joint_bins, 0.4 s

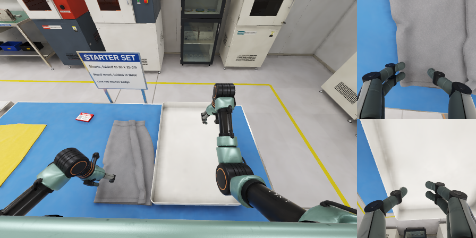R joints 30 -11 87 -10 -108 -89, 583 -168 131, 15 0 -99, 0 100 0, 37, tips 0 -28 146, 12 26 147, -12 26 147. L joints -29 51 132 43 -90 126, 281 343 62, 0 0 -100, 8 -100 0, 45, tips 0 31 145, 12 -31 146, -12 -31 146. Torso joints 759. Base. Head 1 51. Camera 129 3 714, 62 1 -78, 2 -100 0

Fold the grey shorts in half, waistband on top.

128 128 128 128 128 128 74 128 128 128 128 128 128 128 128 128 89 185 137 141 181 153 91 128 128 128 128 128 128 128 128 128 128 128 128 128 128 128
